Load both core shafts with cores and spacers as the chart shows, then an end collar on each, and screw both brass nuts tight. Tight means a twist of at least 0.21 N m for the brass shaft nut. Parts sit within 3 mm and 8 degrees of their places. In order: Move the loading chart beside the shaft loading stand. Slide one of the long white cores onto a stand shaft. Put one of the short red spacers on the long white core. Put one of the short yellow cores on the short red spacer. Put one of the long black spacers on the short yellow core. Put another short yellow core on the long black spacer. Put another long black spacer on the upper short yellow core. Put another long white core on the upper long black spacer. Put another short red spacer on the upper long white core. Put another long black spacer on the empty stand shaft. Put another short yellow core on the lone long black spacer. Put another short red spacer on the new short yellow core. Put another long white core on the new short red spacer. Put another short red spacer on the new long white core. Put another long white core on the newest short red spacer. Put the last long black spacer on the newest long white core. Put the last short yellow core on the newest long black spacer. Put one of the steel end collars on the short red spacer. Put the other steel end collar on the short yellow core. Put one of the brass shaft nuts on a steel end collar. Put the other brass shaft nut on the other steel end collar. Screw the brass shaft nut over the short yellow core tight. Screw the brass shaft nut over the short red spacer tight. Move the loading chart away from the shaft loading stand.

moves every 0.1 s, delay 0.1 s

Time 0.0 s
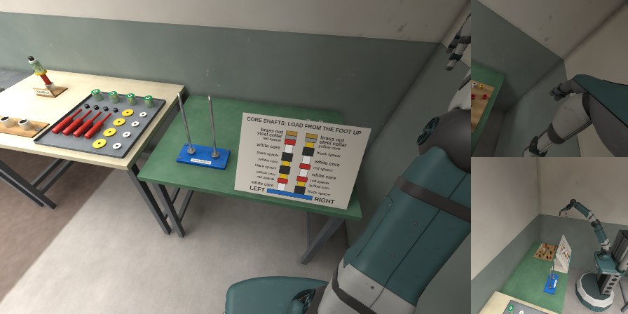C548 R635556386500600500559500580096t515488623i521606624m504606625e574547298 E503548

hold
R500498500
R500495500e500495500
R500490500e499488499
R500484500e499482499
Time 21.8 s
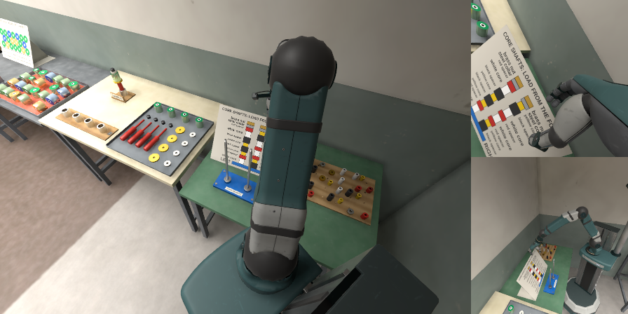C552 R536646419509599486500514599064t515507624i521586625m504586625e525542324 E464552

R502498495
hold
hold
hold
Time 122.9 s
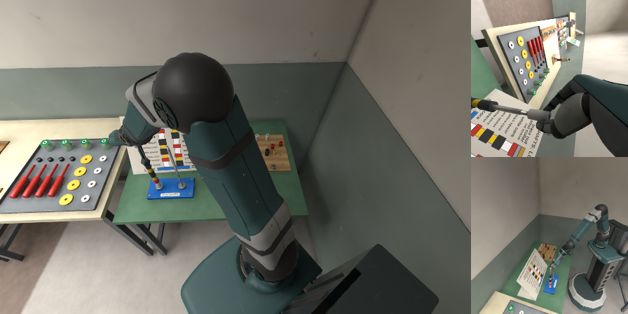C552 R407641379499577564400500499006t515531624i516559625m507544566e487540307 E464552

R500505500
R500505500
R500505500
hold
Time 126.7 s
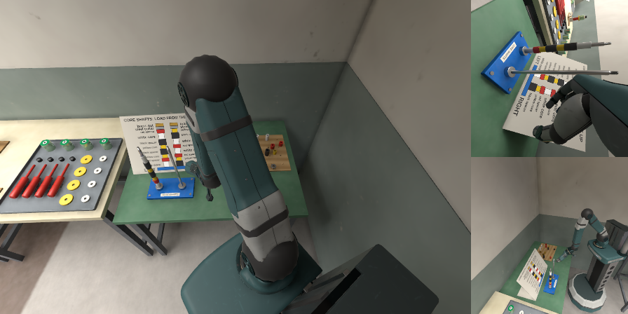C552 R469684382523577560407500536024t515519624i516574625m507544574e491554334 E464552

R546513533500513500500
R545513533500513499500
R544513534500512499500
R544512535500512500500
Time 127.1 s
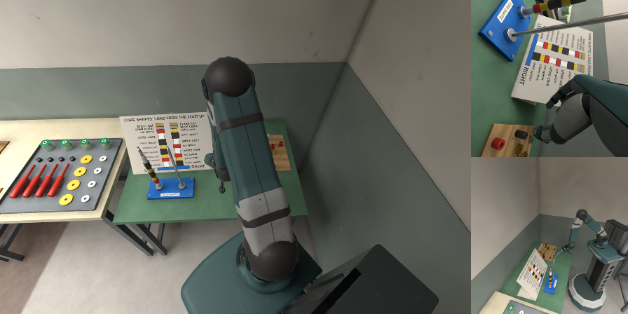C552 R487689395534577555415500553024t515519624i516574625m507544574e500560343 E464552

R544512534500512500500
R545512534500511500500
R545512534501511499500
R544512534500510500500
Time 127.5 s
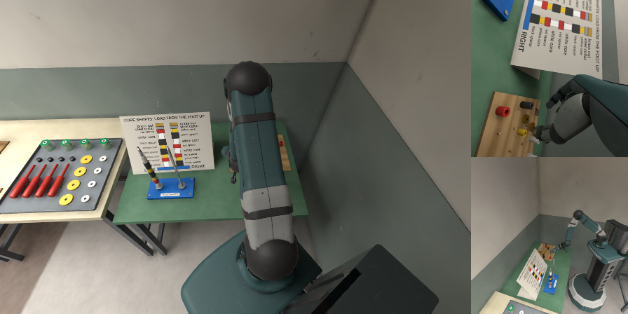C552 R505695409543577548425500567024t515519624i516574625m507544574e510566350 E464552

R544512534500510500500
R544512534500509500500
R544513534500508499500
R543513535500508499500
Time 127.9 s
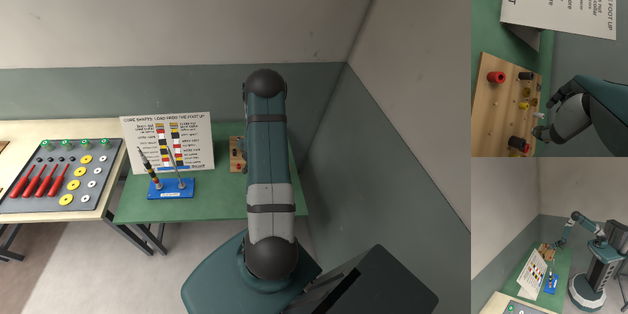C552 R523700423549577541435500576024t515519624i516574625m507544574e519574356 E464552

R543512534500508500500
R543512534501508500500
R543512534501507500500
R543513533500507500500
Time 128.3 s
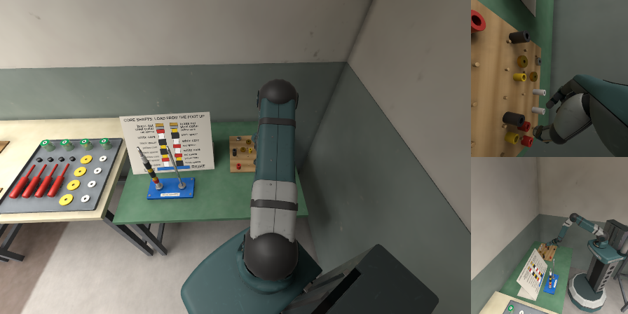C552 R541705437554577536444500583024t515519624i516574625m507544574e528584360 E464552

R542513530500506500500
R540513527500506500500
R532510521501504500500
R523508514501503500500
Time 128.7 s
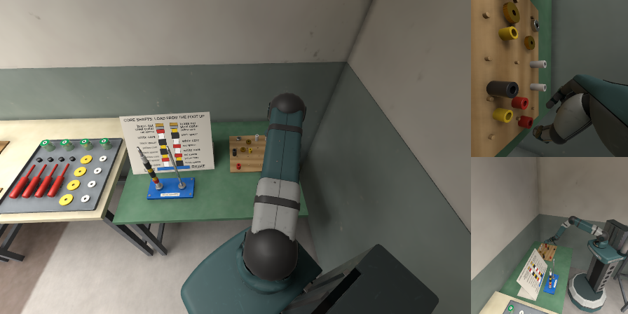C552 R558711449556577530452501588024t515519624i516574625m507544574e536596362 E464552

R512504507
hold
R500499501
hold
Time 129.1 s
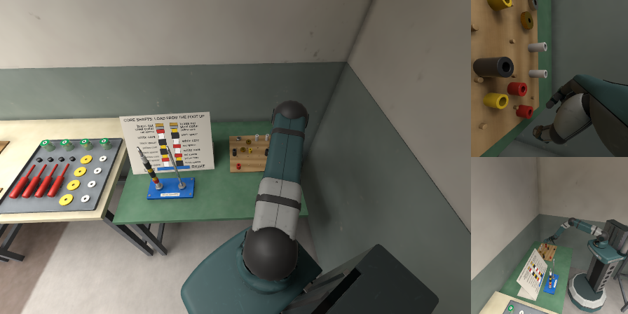C552 R563713452557577530454500589024t515519624i516574625m507544574e537598362 E464552

hold
R500500500500500500500
R500505501
R501513502
R501521503
R500524502
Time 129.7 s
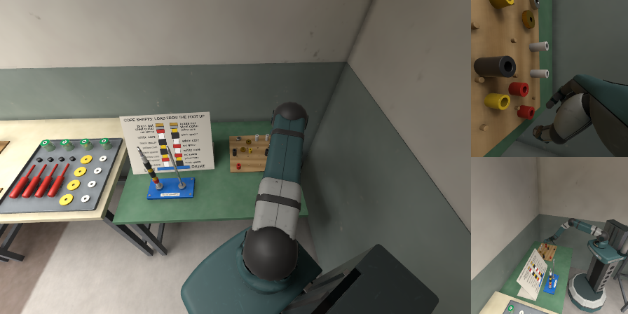C552 R563716452557577529454500589024t515519624i516574625m507544574e537603363 E464552

R499520500
hold
hold
hold
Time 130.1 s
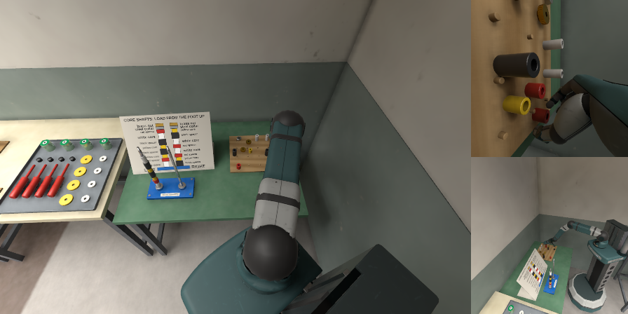C552 R563723453557577529454500589024t515519624i516574625m507544574e537608364 E464552

Rt500505500i500496500
hold
Rt500505500
Rt500504500i500496500
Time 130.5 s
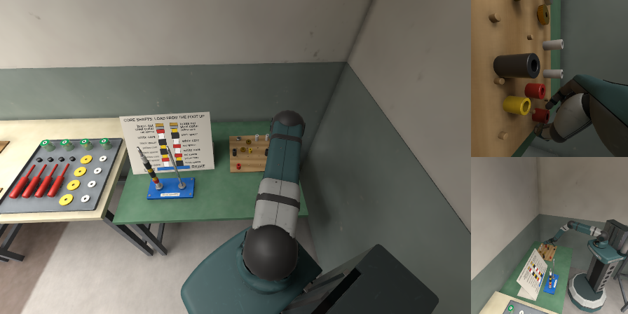C552 R563722453557577530454500589018t515524624i516570625m507544574e537608364 E464552

Rt500504500
Rt500504500i500496500
Rt500504500i500496500
Rt500504500
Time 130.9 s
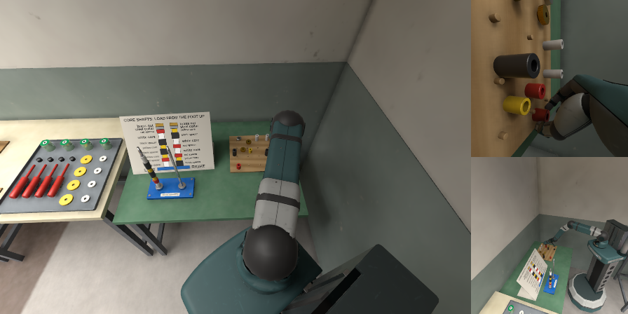C552 R563722453557577530454500589012t515528624i516566625m507544574e537608364 E464552

Rt500504500i500496500
Rt500502499i500498499
Rt500505498i500495498m500500497
hold
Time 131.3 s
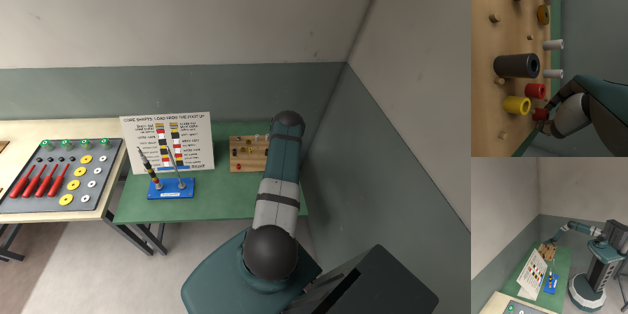C552 R563722453557577529454500589010t515529624i515565625m507544574e537608364 E464552

R500494499t501506499i501495499m500500497
R499483499m500500497
R493470497500499500500m500500497
R483462493500497500500i500495499m500500497
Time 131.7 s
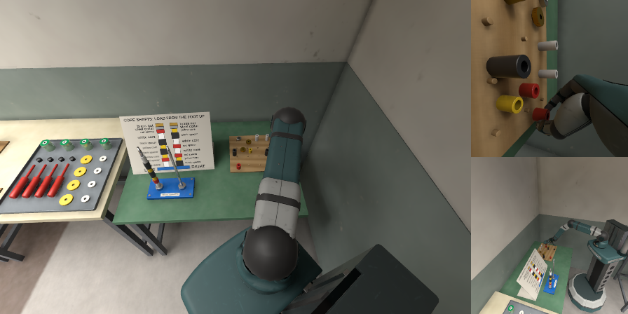C552 R561716452557577530454500589009t515530624i516564625m507544569e536601363 E464552

R473461487500496500500
R465465483500495500500m500500497
R459469480500494500500
R455473478499493500500
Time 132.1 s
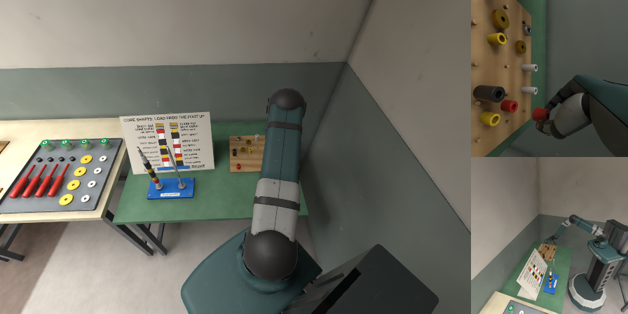C552 R548701446555576535447500585009t515530624i515564625m507544566e530583359 E464552

R454476478499492500500
R454478478499492500500
R453479478500492500500
R453479478500492500500
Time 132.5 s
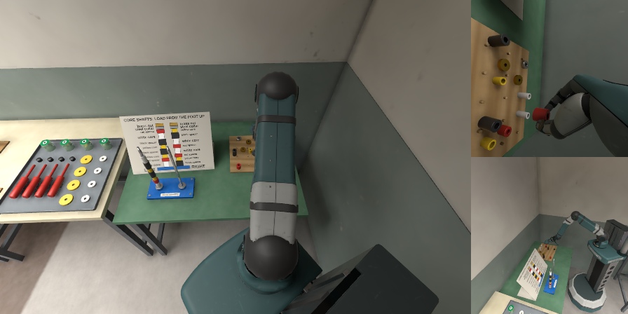C552 R528691436551576540438500578009t515530624i515564625m507544566e521571353 E464552

R453480478499491500500
R452480478499491500500
R452479479500491500500
R452479479500491501500
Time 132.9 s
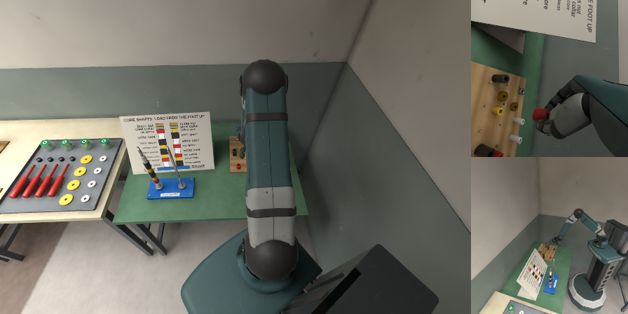C552 R509682427545576547428500569009t515530624i515564625m507544566e512561346 E464552

R452479478500490500500
R452479478500490500500
R452479478499490500500
R453479478499490500500
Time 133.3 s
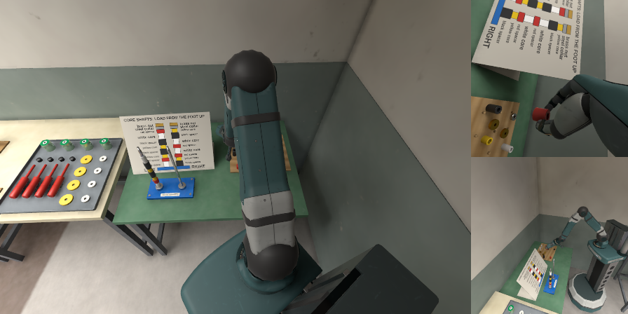C552 R489674418538576552419500558009t515530624i515564625m507544566e504553337 E464552

R453479478500490500500
R453478478500489500500
R453478477500489500500
R453478477500489500500
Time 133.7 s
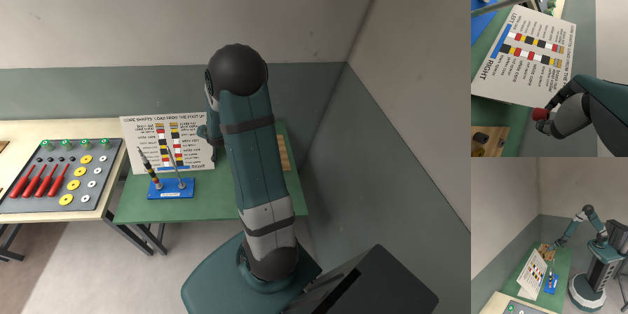C552 R470664409530576558411500545009t515530624i515564625m507544566e499546327 E464552

R453479478499490501500
R452478479499490501500
R452478479500489500500t500505499
R452478478500489500500
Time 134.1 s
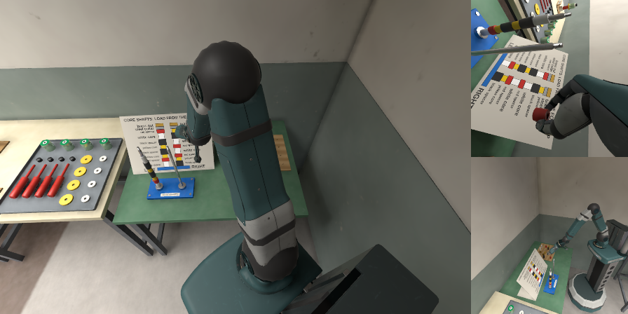C552 R451655400520576562405500531009t515530624i515564625m507544566e496541317 E464552

R452479477500489500500
R451478477500489500500
R451479478500490501500
R451481477499490501500
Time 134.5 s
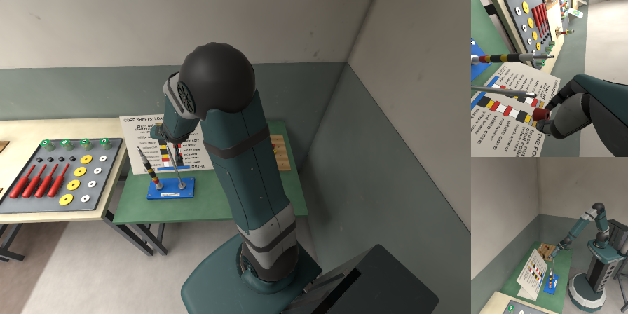C552 R431646391511576564401500516009t515530624i515564625m507544566e493539310 E464552

R451484476499490500500
R452488477500490500500
R459495480500492501500
R469504484500494501500
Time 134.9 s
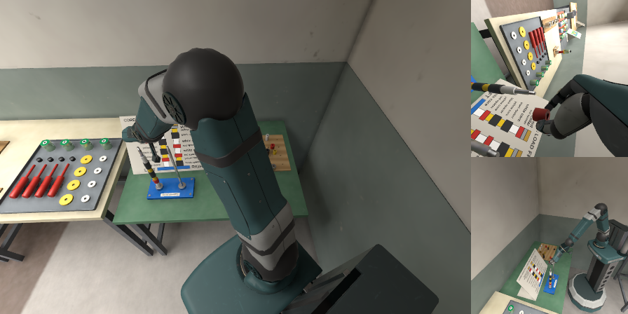C552 R412641382502576564400500502009t515530624i515564625m507544566e489539307 E464552

R480506489500496500500
hold
R498501497
hold
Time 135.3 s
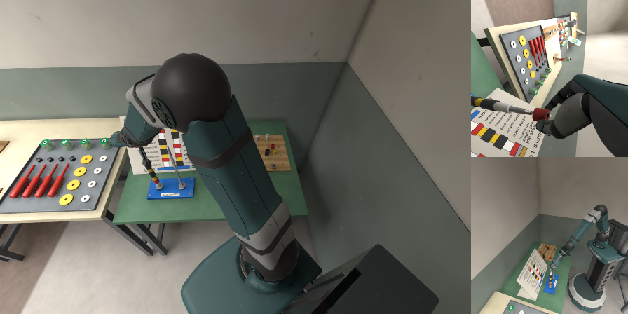C552 R407643380500576564400500499009t515530624i515564625m507544566e486541307 E464552

hold
R499500500
hold
R500502500
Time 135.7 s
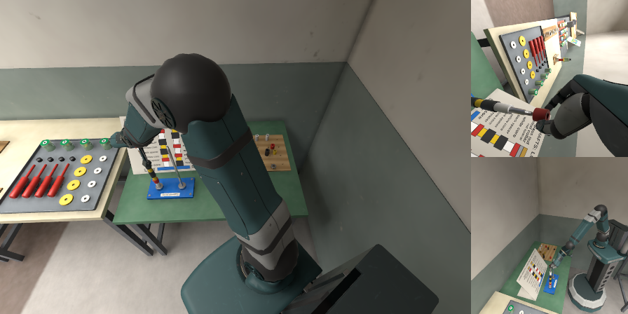C552 R407643380499577564400500499009t515530624i515564625m507544566e486541307 E464552

R500504500
R500505499
R500505499
R500505500
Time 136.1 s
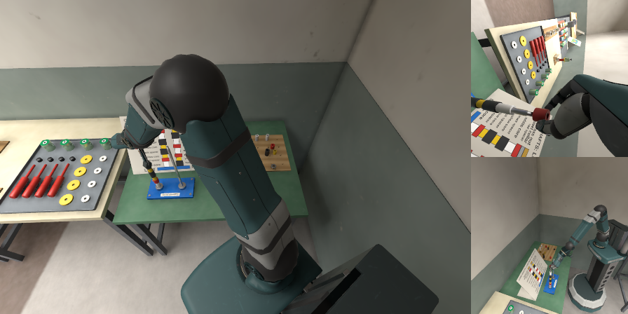C552 R407645379499577564400500499009t515530624i515564625m507544566e485541308 E464552

R500505500
hold
hold
hold
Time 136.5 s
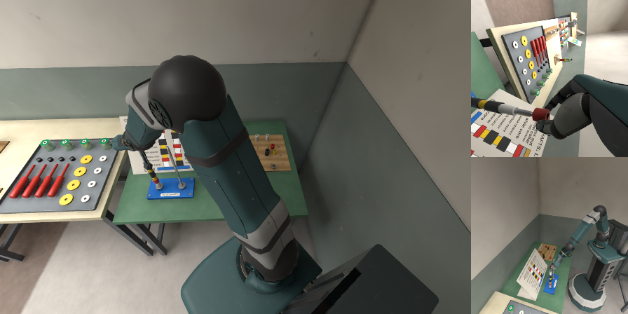C552 R407646379499577564400500499009t515530624i515564625m507544566e485542309 E464552

R500512500500500500500
R500523500
R500528500
R501525500
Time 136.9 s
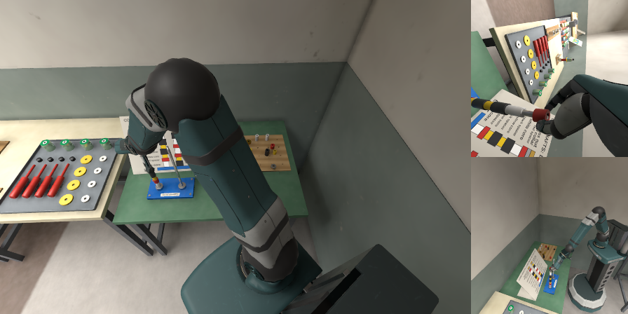C552 R407654379499577564400500499009t514530624i515564625m507544566e481545311 E464552

R501516500
hold
hold
hold
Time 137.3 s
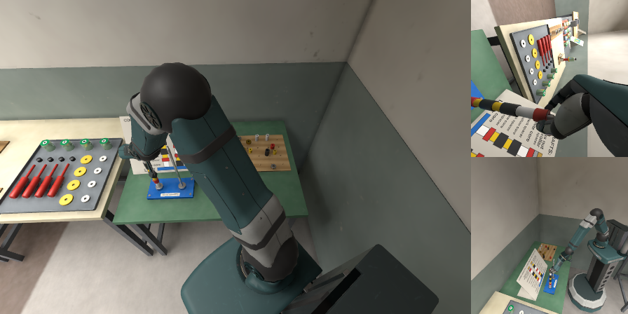C552 R407658379499576564400500499009t514530624i515564625m507544566e479547313 E464552

R499500500t501505499i501497500
Rt500502500i500499500
R500499500t500499500i500501500
R500497500t500497500i500503500
R500488501t500495500i500505500
R502480504500501500500t501490500i500509500m500500502
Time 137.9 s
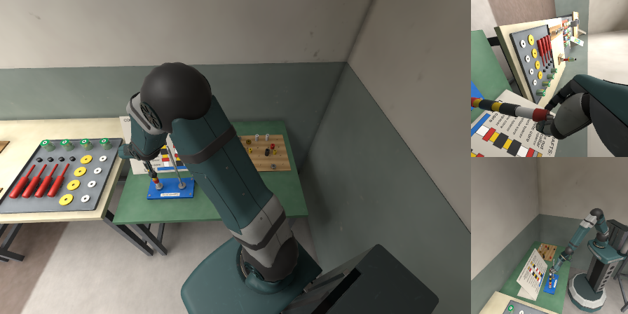C552 R407657379500577564400500499012t514528625i515566625m507544566e480546312 E464552

R508477513500503500500t501493500i500506500m500499505
R515480525500506500500i500504500m499500506
R524489536500508500500m499500506
R532499542500510500500
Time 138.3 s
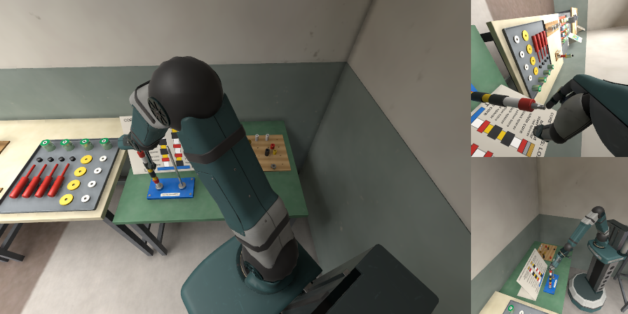C552 R411648387503577564400500504023t515520625i515573625m506543571e485543313 E464552

R537508543500511500500m500500502
R539513542500511500500m500500501
R541516538501510500500
R543517535501510500500
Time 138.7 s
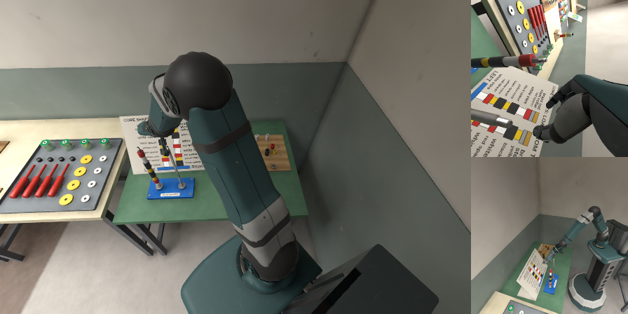C552 R426652404513577563402500520024t515520625i515574625m506543574e488546321 E464552

R545520531500510500500
R546521529500510500500
R547523526500510499500
R548524524501509499500
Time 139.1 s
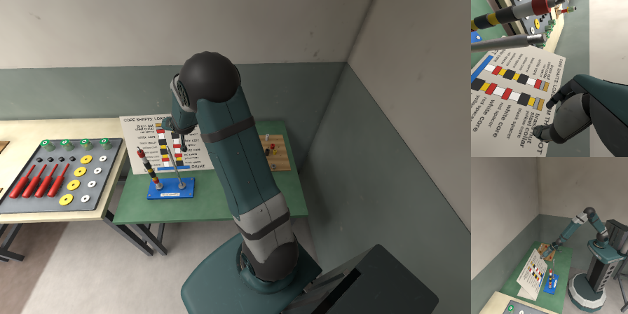C552 R445660416521577560406500534024t515520625i515574625m506543574e491551330 E464552

R549524521501509500500
R550525518500510500500
R551525515500510500500
R551525513500510500500
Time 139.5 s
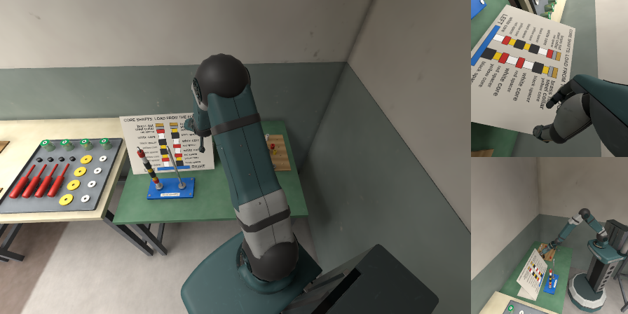C552 R465671424530577557411500546024t515520625i515574625m506543574e496556338 E464552

R551525511500509500500
R550525510500509500500
R551526508500509500500
R552526506500510500500
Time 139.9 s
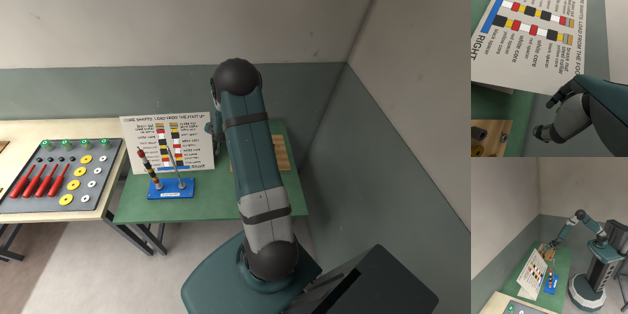C552 R486681429537577552419500558024t515520625i515574625m506543574e503563346 E464552

R552526505500510500500
R552525504501509499500
R551526503501509499500
R550526502500510500500
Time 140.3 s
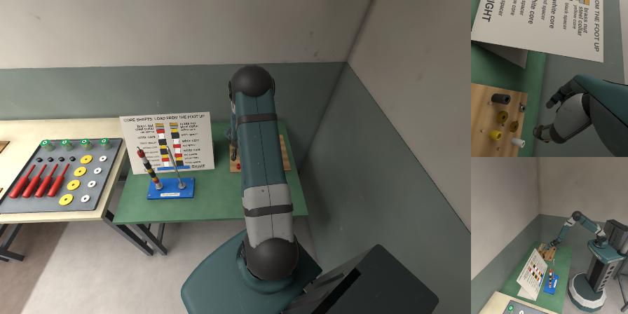C552 R507692431544576547427500569024t515520625i515574625m506543574e512570353 E464552

R550527502500510500500
R550527502500509500500
R548527503500509499500
R545527505500508499500
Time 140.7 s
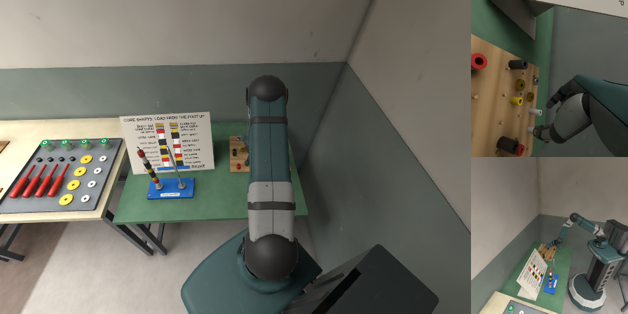C552 R528704432550577540438500578024t515520625i515574625m506543574e522580359 E464552

R536522506500506500500
R525516505500505500500
R513508503
hold
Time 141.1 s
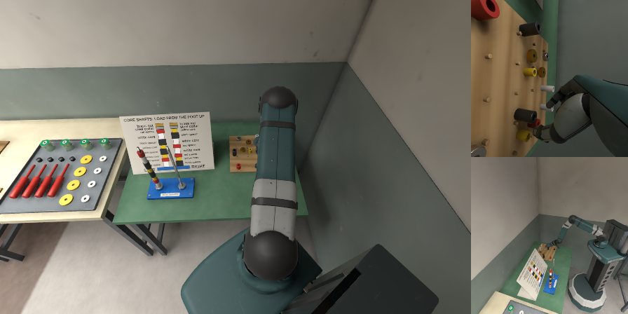C552 R541712434554577535445500583024t515520625i515574625m506543574e528588361 E464552

hold
hold
R500506502
R500512504
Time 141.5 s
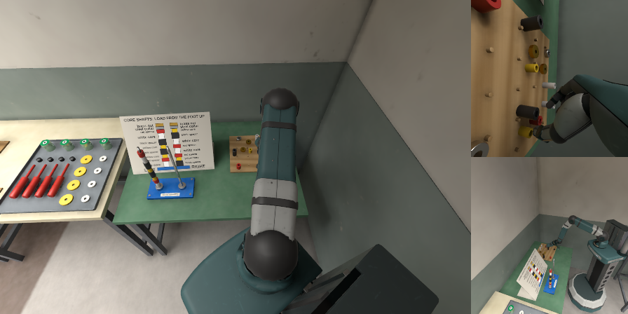C552 R541713434554577535445500583024t515520625i515574625m506543574e528589361 E464552

R500517503
R500516501
R500510499
R500503500
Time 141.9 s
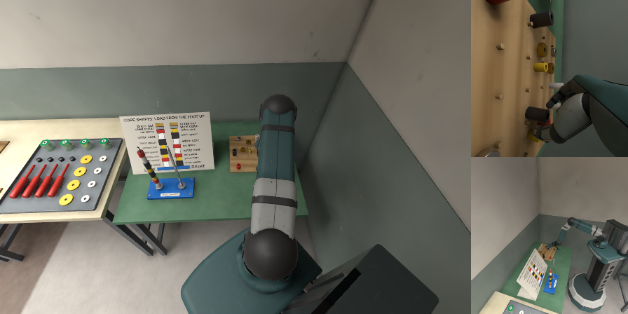C552 R542719435554577535445500583024t515520625i515574625m506543574e528594363 E464552

hold
hold
Rt500506500i500495500
hold
Rt500506500
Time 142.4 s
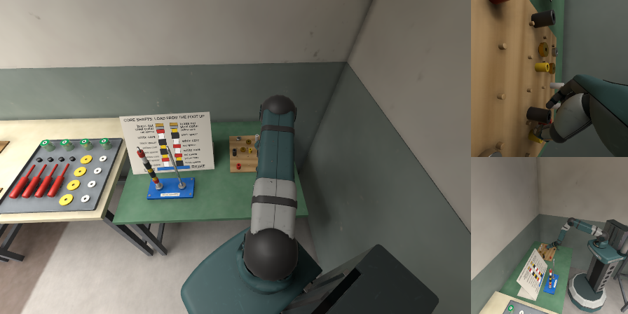C552 R542720435554577535445500583018t515524625i515571625m506543574e528594363 E464552

Rt500505500i500495500
Rt500505500
Rt500505500i500495500
Rt500505500i500495500
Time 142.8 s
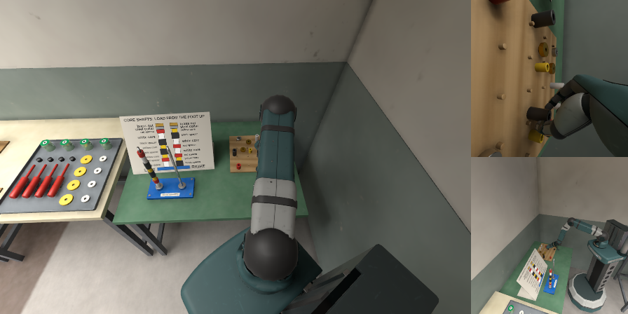C552 R542720435554577535445500583010t515529625i516566626m506543574e528594363 E464552

Rt500503500i500497500
Rt500504499i500496499
Rt501506498i501494498m500500497
R500499500
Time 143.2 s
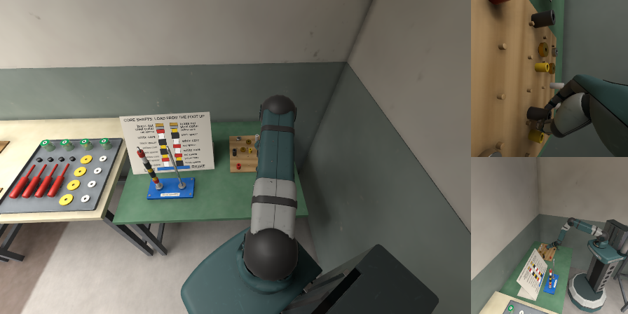C552 R542719435554577535445500583008t515531625i515565625m506543573e528594363 E464552

R499489500t501508498i501493498m500500497
R497477498m500500497
R488465494500498500500m500500497
R478460488500496500500m500500497
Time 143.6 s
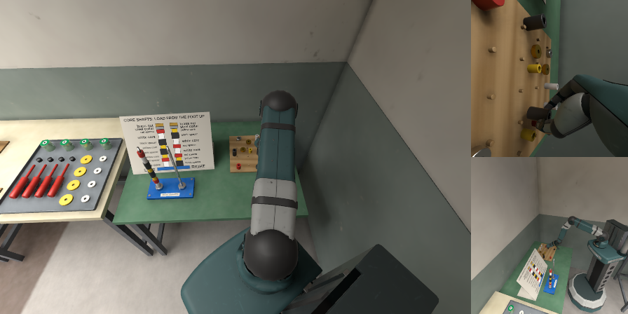C552 R539711434553577536444500583008t515531625i516564625m506544569e527586361 E464552

R469460484500494500500
R463464481500493500500m500500497
R461467480500492500500
R460469479500492500500
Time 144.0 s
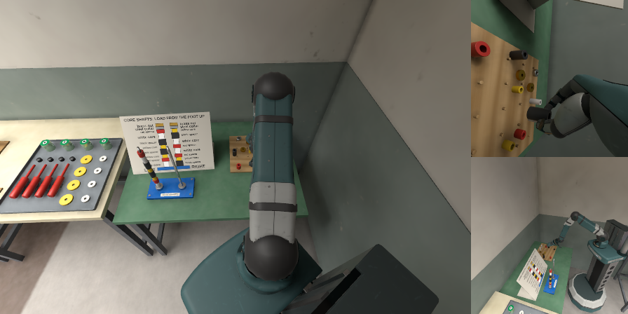C552 R525695427550576541436500577008t515531625i516564625m506544566e519570353 E464552

R459469479499492500500
R458470479499491500500
R456471479500491500500
R456472479500491501500
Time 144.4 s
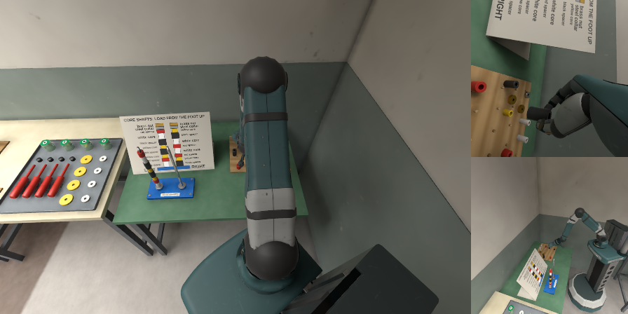C552 R508683418544576547427500568008t515531625i516564625m506544565e511558343 E464552

R457472479500491500500
R457472478500490500500
R457471478499490500500
R457470478499490500500
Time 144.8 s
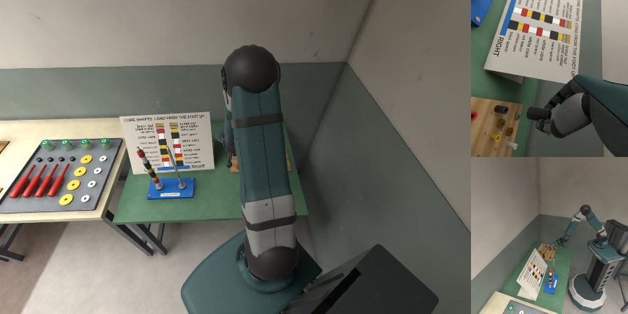C552 R490671409537576553418500557008t515531625i516564625m506544565e505548331 E464552

R457470478500490500500
R456470478500489500500
R456470478500489500500
R457470479500490501500
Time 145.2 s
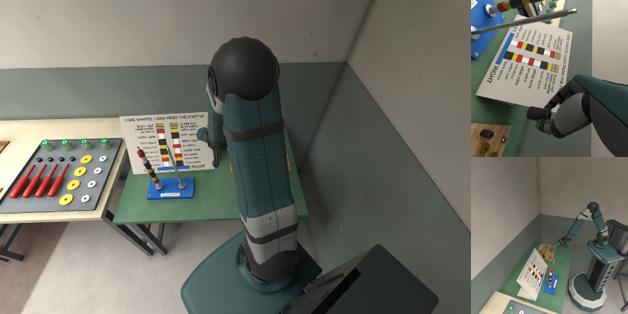C552 R472658400529576558410500544008t515531625i516564625m506544565e503540317 E464552

R457470479499490501500
R455471479499489500500
R455471478500489500500
R455473478500489500500
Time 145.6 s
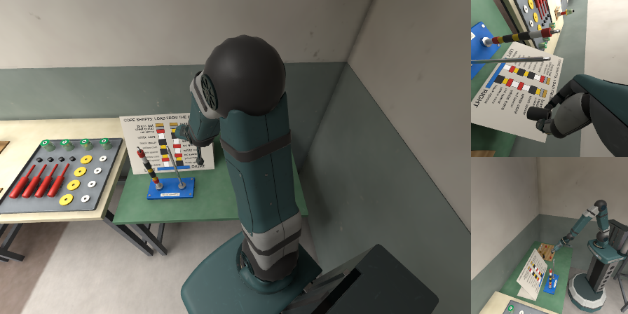C552 R455646391520576562405500530008t515531625i516564625m506544565e503535305 E464552

R455476478500489500500
R456482478500489500500
R464492481500492501500
R473501487500494501500
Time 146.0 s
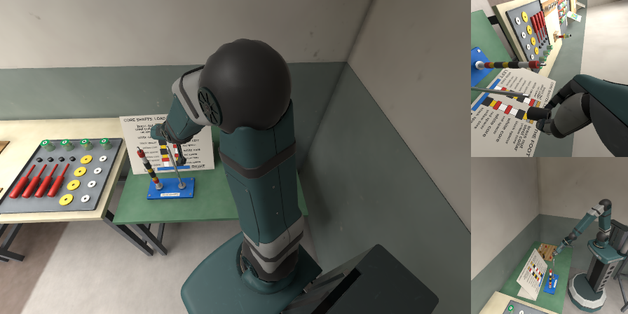C552 R438638383511576564401500516008t515531625i516564625m506544565e502534300 E464552

R485504493
hold
hold
hold
